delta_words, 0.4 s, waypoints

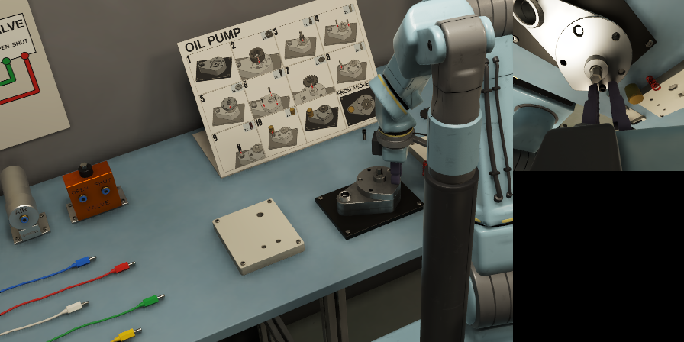R 161 900 1094, 0 100 0, 28 0 96, 14. Camera 972, -7 61 79, 99 12 0

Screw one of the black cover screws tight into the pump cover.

R right 6 ccw 50
